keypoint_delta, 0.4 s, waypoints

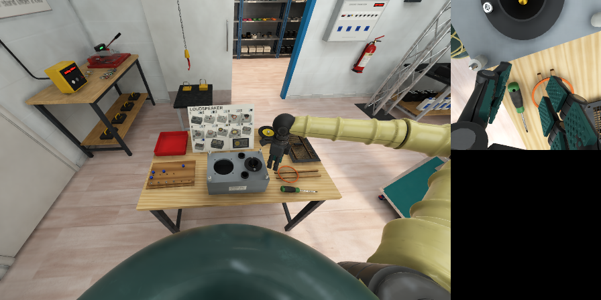R 245 598 453, 7 100 -4, 53 -1 85, 48. Base. Head -5 48. Camera 777, 0 74 67, 100 0 0

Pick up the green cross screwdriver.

R546585449590486490534488510 E500500
